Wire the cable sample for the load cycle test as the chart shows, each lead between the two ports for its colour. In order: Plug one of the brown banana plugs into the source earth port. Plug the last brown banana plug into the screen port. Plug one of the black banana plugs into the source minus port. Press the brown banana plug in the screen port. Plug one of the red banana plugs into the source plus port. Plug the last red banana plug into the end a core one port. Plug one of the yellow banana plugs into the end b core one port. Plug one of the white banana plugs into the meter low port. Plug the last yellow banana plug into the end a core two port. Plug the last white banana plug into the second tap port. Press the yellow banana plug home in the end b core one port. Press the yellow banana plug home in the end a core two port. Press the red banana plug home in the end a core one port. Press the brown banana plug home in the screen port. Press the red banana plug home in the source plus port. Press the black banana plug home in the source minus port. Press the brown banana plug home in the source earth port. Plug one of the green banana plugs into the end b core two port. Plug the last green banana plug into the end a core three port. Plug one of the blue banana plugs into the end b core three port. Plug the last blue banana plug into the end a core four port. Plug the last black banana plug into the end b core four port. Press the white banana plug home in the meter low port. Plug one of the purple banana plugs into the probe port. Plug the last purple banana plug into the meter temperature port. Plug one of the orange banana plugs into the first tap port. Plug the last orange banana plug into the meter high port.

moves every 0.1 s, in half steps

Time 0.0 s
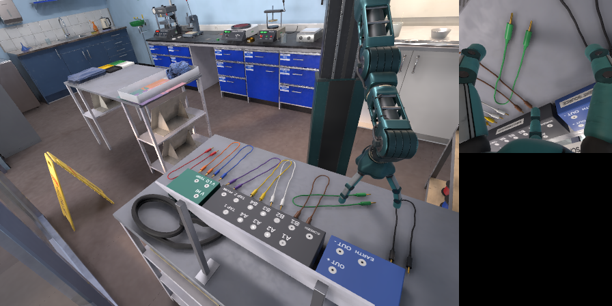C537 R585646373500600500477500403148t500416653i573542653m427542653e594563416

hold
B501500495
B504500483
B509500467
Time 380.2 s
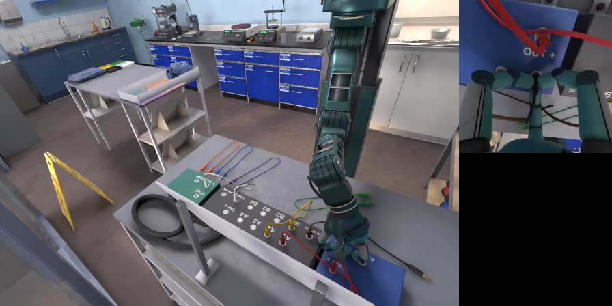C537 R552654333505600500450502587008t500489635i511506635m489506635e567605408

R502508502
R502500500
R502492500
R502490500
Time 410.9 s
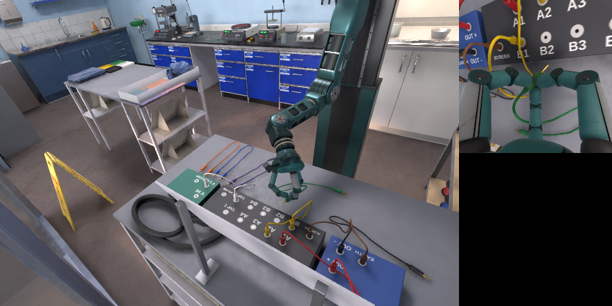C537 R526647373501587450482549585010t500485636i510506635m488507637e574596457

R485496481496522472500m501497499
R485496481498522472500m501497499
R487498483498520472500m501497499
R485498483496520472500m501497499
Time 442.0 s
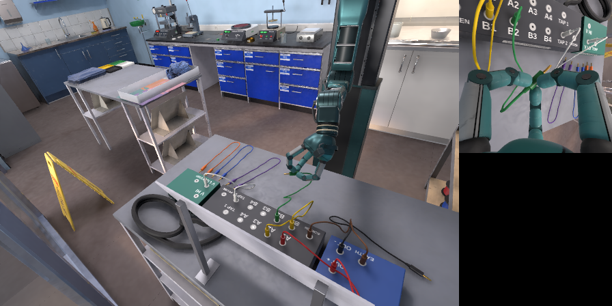C537 R532632387437577489456477587010t500485636i510506635m487507636e591593466

R477486486487520485500m502497498
R483490491489514489500m502497498
R490494495m502497498
Rm502497498
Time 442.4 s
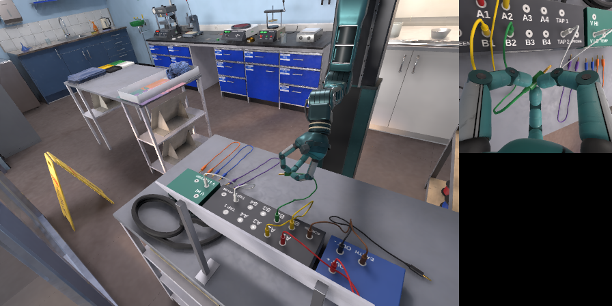C537 R528630384444582489467490594010t500485636i510506635m487507636e588592462

Rm502497498
R502500500m502497498
Rm502497498
Rm502497498
Rm502497498
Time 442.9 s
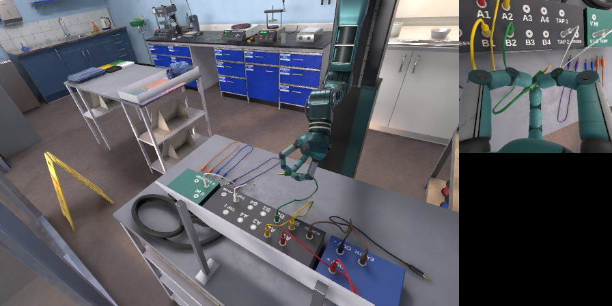C537 R528630384443582489466489594010t500485636i510506635m487507636e588592462

R500498500m502497498
Rm502497498e498510496
Rm502497498e496518496
Rm502497498e496524494
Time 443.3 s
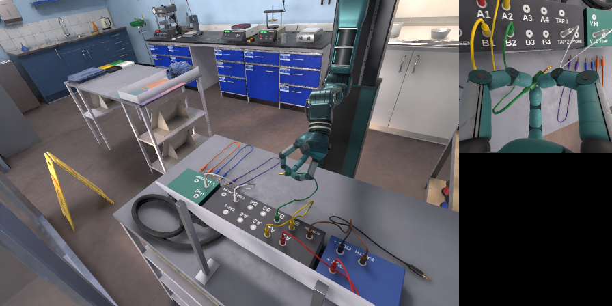C537 R528630384443582489466489594010t500486636i510506635m487507636e588594462

Rm502497498e496526494
Rm502497498e495530492
R500498500500502500500m502497498e495532490
Rm502497499e493536487
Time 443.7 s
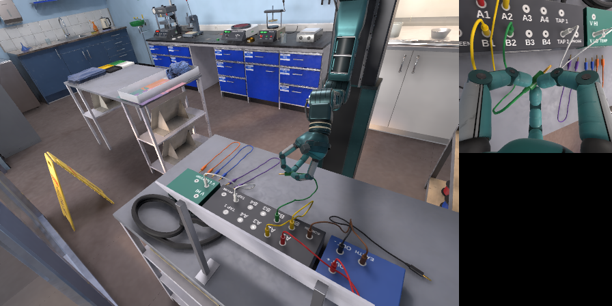C537 R528630384443582489467490594010t500486636i510506635m487507636e587601461

Rm502497499e491538487
Rm502497498e491538485
Rm502497498e489536483
Rm502497498e489536483
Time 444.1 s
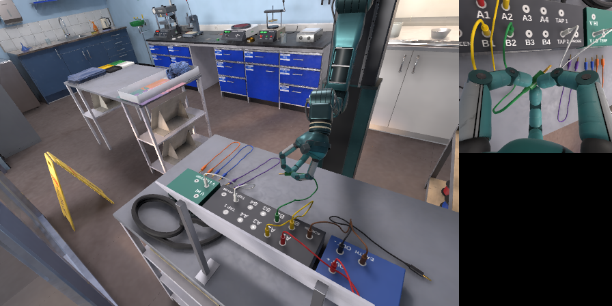C537 R528630384443582489467490594010t500486636i510506635m487507636e586609458

Rm502497498e489536483
Rm501497498e489536481
Rm501497498e488536479
Rm501497498e488536479
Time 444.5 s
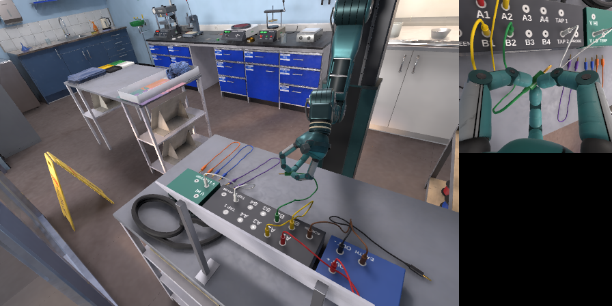C537 R528630384443582489467490594010t500486636i510506635m487507636e584617454

Rm502497498e488530479
Rm502497498e489524483
R500500500m502497498e491520485
R500502500m502497498e493516487
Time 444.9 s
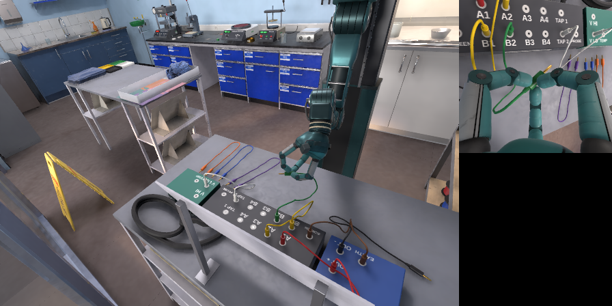C537 R528630384443582489467489594010t500486636i510506635m487507636e581623451

Rm502497498e495512492
Rm502497498
Rm502497498
Rm502497498
Rm502497498
Rm502497498
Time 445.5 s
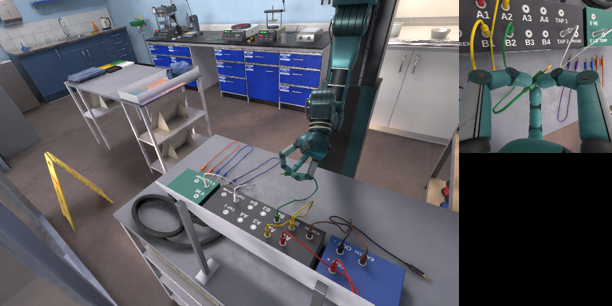C537 R528630384443582489467489594010t500486636i510506635m487507636e581624449

Rm502497498
R498502500m502497498
R489502489496502496500m502497498
R476504476493504489500m502497498
R463508461489506483500m502497498
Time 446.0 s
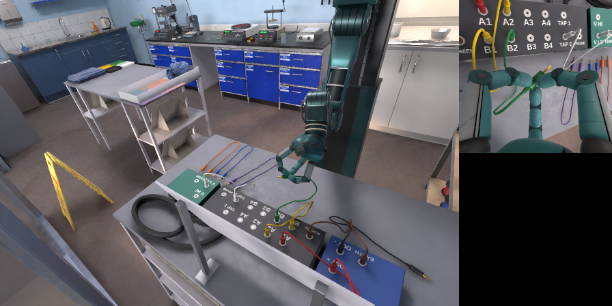C537 R525631381447584488469494595010t500486636i510506635m487507636e579623448

R452512450486510477500m502497498
R452512450482512473500m502497498
R457512455482510473500i501500500m502497498
R463514463482510473500m502497498
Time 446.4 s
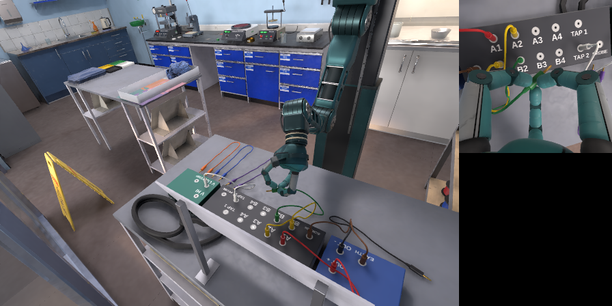C537 R515634370464591481477511597010t500486636i510506635m487507636e569618442

R468514469482510471500i500499500m503497498
R472514472482512471500t500503499i498499499m503496498
R474512474484512473500m504496497
R478514478484512473500m503496497
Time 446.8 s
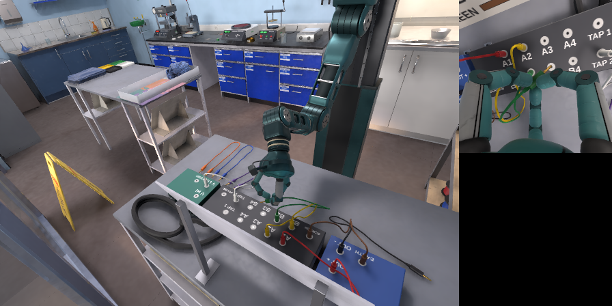C537 R510637364482594472490527596009t500486637i509505634m487507636e562614440

R479512480484512473500t500502499i501500501m502496498
R479512484486512473500m502496498
R479510486486512471500m502496498
R481512488486514471500m503496498
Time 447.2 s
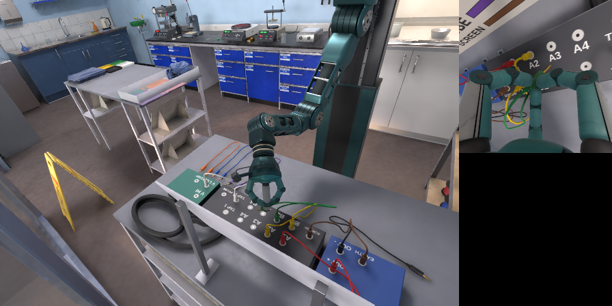C537 R506639360499593463506537593010t500486637i509505635m487507636e556611440

R483510489488514471500m502497498
R483510489488514471500m502497498
R483510491488514471500m502497498
R483510493490516471500m503497497
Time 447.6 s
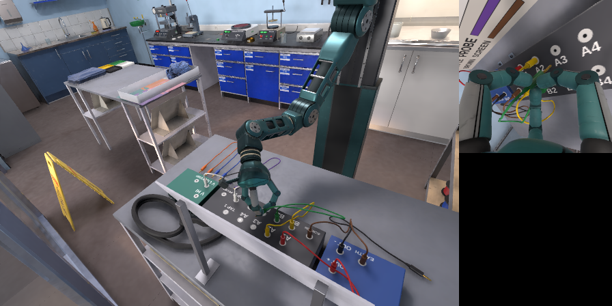C537 R502642358515588454524542588010t500486637i510506635m487507636e551608439

R485510493490516471500m503497497
R484510495492516471500m503497497
R484512495492516471500m502497497
R484512497492516473500m502497497
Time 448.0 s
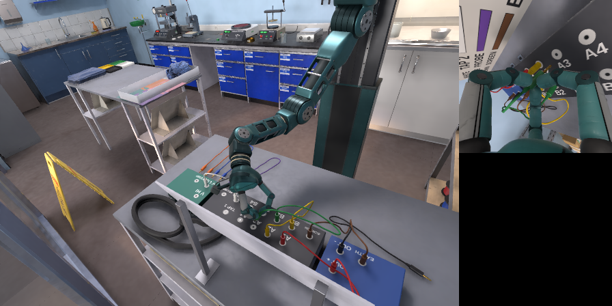C537 R499644356527580446543540581010t500486637i510506635m487507636e546604439

R486512497492518473500m502497497
R488510497494518471500t500502498m503497498
R488510499496518474500i501500501m502497499
R490514497501510484500m503497498
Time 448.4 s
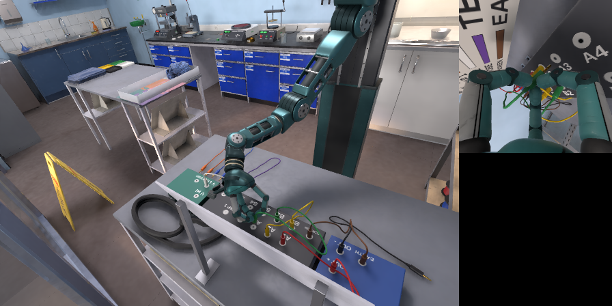C537 R497646356535571439560532573010t500486636i510506635m487507636e542601439

R496516496508502497500m502497498
R500510494510498503500m502497498
Rm502497498
Rm502497498
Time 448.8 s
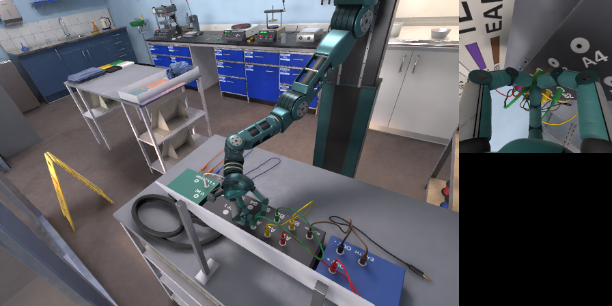C537 R497648355535574443560529575010t500486636i510506635m487507636e541598437

Rm502497498
R500500502m502497498
R500500504i500500499m502497498
R498500504m502497498
R498502504m502497498
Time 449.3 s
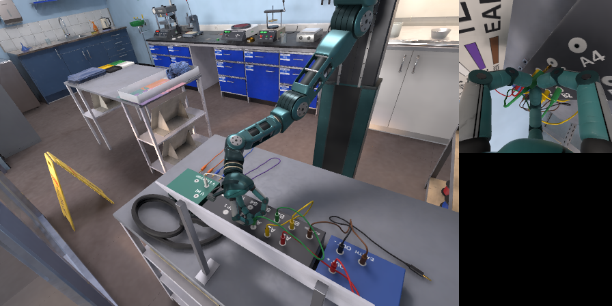C537 R497648356535574443560529575010t500486636i510506635m487507636e541598438

R498504502t500502499m502497498
R500506500m502497498
R500504500m502497498
R500506500m502497499
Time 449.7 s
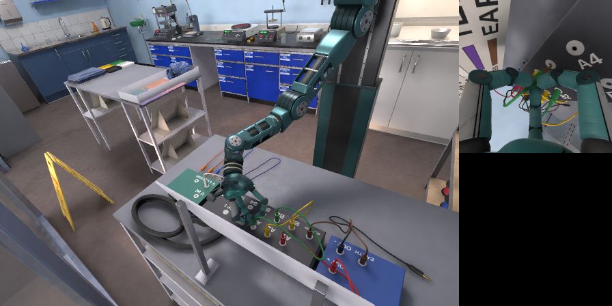C537 R496649356535574443560529575010t500486636i510506634m488507636e540598438

R500506502m502497499
R498502506502500500500m502497499
R495502510506502502500m502497498
R493504510512502505500m502497498
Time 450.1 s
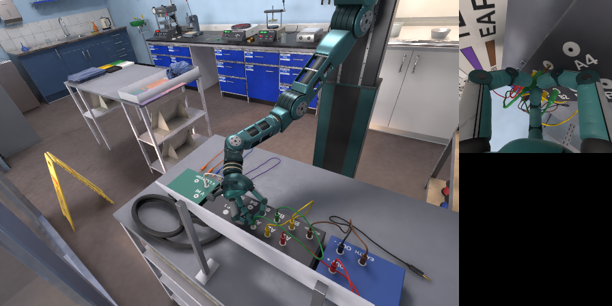C537 R496649357534576444560528575010t500485637i510506634m488507636e541598438

R495506510513500507500m502497498
R495504508515500509500t500503498i499499500m502497498
R498502506519502510500m502497498
R498500502521504510500m502497498
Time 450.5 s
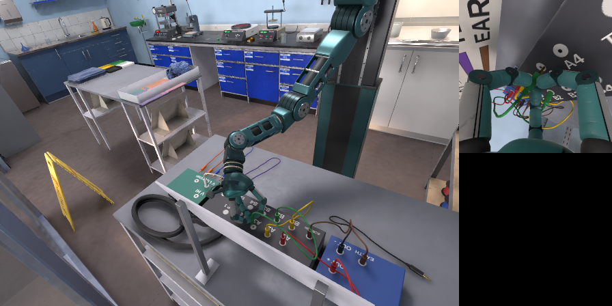C537 R495650359529584453559523577010t500485637i509505634m487507636e542599437

R500500500519504510500i501500500m502497498
R500498500515502509500t500502499m502497499
R502498500510502505500m502497499
R500498500506502502500m502497498
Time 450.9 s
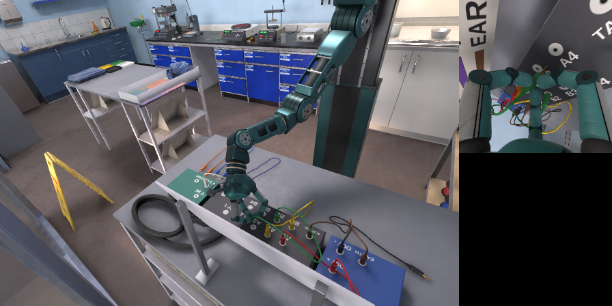C537 R495650359523590463560517578010t500486636i510506634m487507637e544599435

R500500500506500504500m502497498
R500500500504500502500m502497498
Rm502497498
Rm502497498
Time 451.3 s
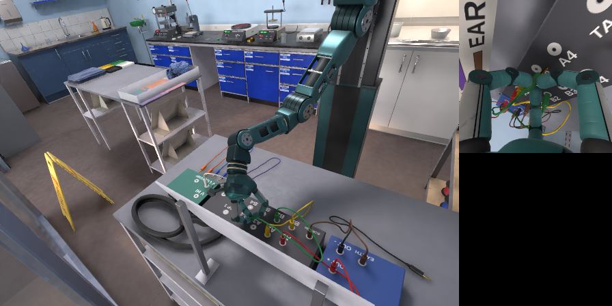C537 R495651360522591465560516579010t500486636i510506634m487507636e544599434

Rm502497498
Rm502497498
R500498498498500500500m502497498
R502496494494500498500m502497498
R502496494489498493500m502497498
R502496494483498491500m502497498
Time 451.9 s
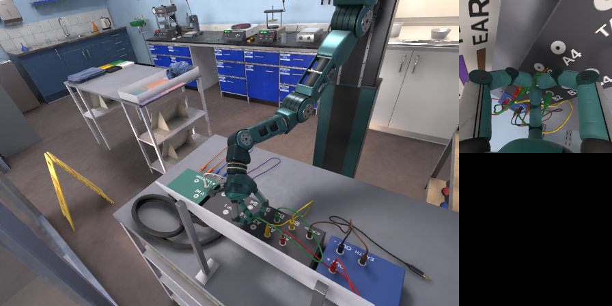C537 R495650359523590463560517578010t500486636i510506634m487507636e544599435

R502496494479498490500m502497498
R504498494479496490500m502497498
R502500496479496490500m502497498
R500502496481496488500m502497498
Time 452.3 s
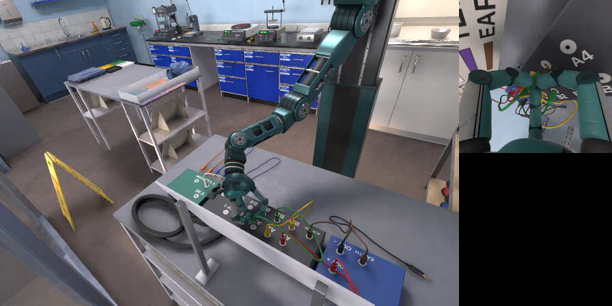C537 R496649357531580449559526576010t500486636i510506634m488507636e542599437

R502504496485498491500m502497498
R502502498490500495500m502497498
R502504500m502497498
Rm502497498
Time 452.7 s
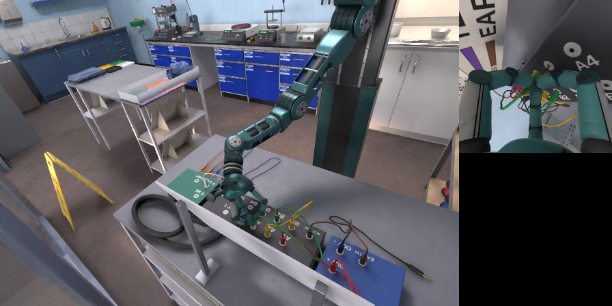C537 R496650356535575443560529575010t500486636i510506634m488507636e540598438

Rm502497498
Rm502497498
Rm502497498
R500500498m502497498
R502500496m502497498
R502500496m502497498
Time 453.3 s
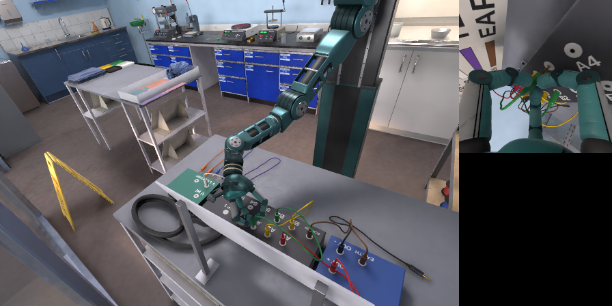C537 R496650356535575443560529575010t500486636i510506634m488507636e540597437

R500504498m502497498
R500506500m502497498
R500506502m502497498
Rm502497498
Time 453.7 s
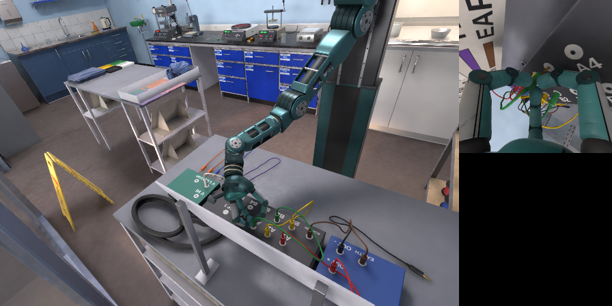C537 R496651356535575443560529575010t500486636i510506634m488507636e540597437

Rm502497498
Rm502497498
Rm502497498
Rm502497498
R498500502500502498500m502497498
R496500504502504496500m502497498
R496502506504506496500m502497498
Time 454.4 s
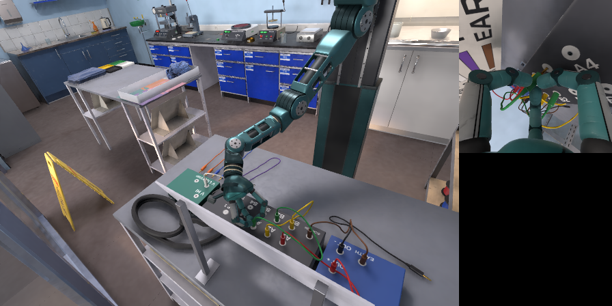C537 R496651356535574443561527574010t500486636i510506634m488507636e540597437

R496500506508504501500m502497498
R497500508512502505500m502497498
R497502508513502507500m502497498
R497502508515502507500m502497498
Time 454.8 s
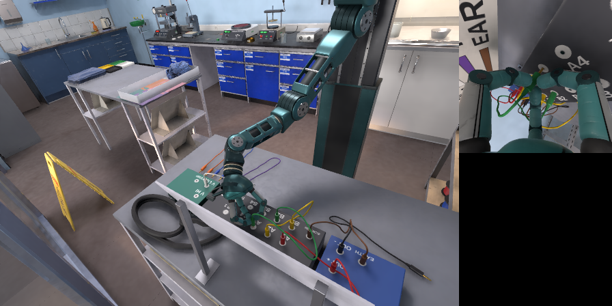C537 R495651358532579448563523574010t500485637i510506634m487507636e541598437

R497500508517502507500m502497498
R498500504517504507500m502497498
R500500502517506507500m502497498
R502500500517506507500m502497498
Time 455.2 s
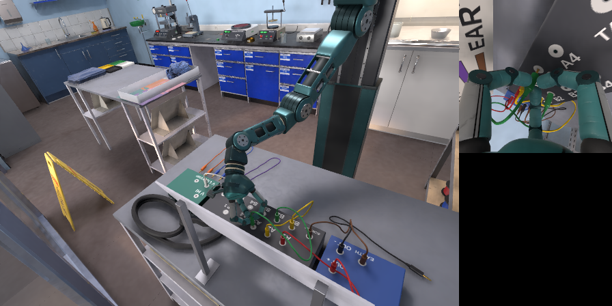C537 R495651359526587458564517575011t500485637i510506634m487507637e544599436

R502502500517506507500m502497498
R500502500512504505500m502497498
R500500500506502502500m502497498
R500500500m502497498
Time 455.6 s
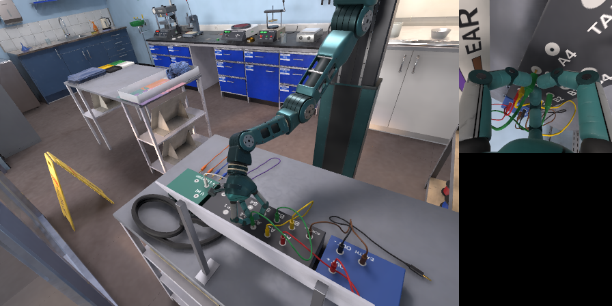C537 R495651359522591465566513574011t500485637i510506634m487508636e545599434

Rm502497498
Rm502497499
Rt500501499m501499499
Rt500499500m499500500
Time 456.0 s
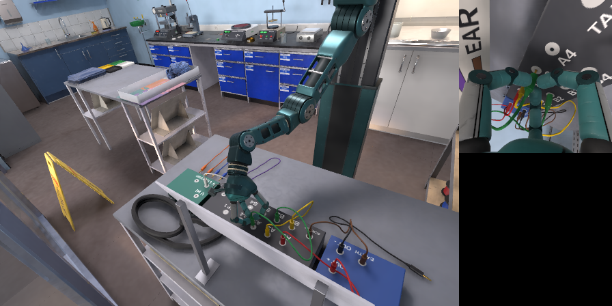C537 R495651359522591465566513574011t500485637i510506634m487508637e545599434

Ri501501500
Rt500498500i502501500m498501500
Rt500497500i503502500m497501500
Rt500496500i504502500m496502500
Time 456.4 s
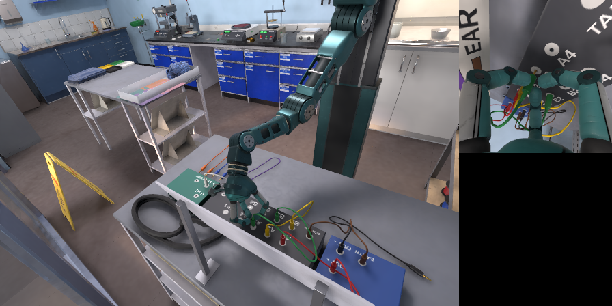C537 R495652359522591465566513574015t500483637i512507634m485509636e545599434

Ri504503501m498501500
Ri504502502
hold
hold
R500500498504496502500
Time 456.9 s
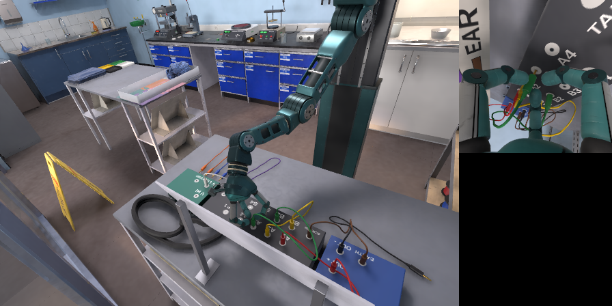C537 R495651359522591465566513574022t500480637i516509636m483510636e545599434

R502500498508492507500
R502498494511486511500
R503496492515482515500
R503496492519480518500
